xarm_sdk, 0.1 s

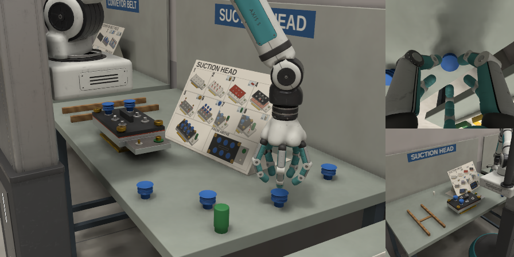R 409 -399 80, 0 0 -100, -16 -99 0, 56, tips 0 -36 147, 34 -11 147, 22 29 146, -21 29 146, -34 -11 146. Base. Camera -300 -1115 526, 51 80 -31, 84 -54 0
arm.set_servo_cartesian([409.5, -398.6, 80.1, 179.8, 0.2, -9.1])
arm.set_gripper_position(303)
arm.move_thumb(0.0, -36.1, 146.9)
arm.move_index(34.2, -11.0, 146.8)
arm.move_middle(21.5, 29.3, 146.3)
arm.move_ring(-21.3, 29.0, 146.4)
arm.move_little(-34.2, -11.5, 146.4)
base.move(0.0, 0.0, 0.0)

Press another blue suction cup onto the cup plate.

arm.set_servo_cartesian([409.5, -398.7, 73.2, 179.8, 0.2, -9.2])
arm.move_thumb(0.0, -36.3, 147.0)
arm.move_index(34.3, -11.2, 147.0)
arm.move_middle(21.5, 29.4, 146.3)
arm.move_ring(-21.5, 29.0, 146.9)
arm.move_little(-34.5, -11.5, 146.5)
base.move(-0.2, 0.2, 0.0)
